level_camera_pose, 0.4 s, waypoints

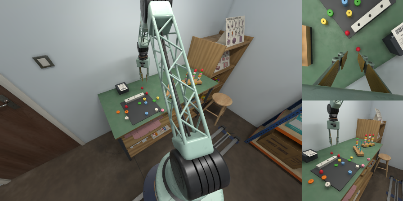R -73 651 956, 1 100 0, -97 1 22, 46. Camera 785, 0 72 69, 100 0 0
R482663489501600500403501522046

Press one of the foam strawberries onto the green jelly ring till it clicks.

R473680488500600500402500522046
